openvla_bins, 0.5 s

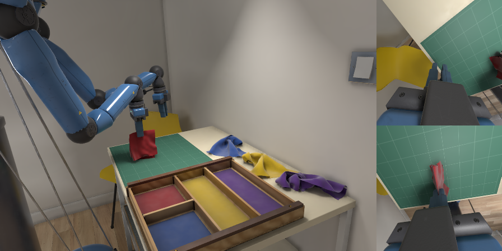R -217 37 1147, 6 95 31, 40 26 -88, 2. L -130 -59 1370, 14 93 34, -36 37 -86, 12. Base. Camera 1286, -7 -95 -31

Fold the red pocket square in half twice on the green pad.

129 128 129 134 127 129 5 128 128 128 128 128 128 33 128 128 128
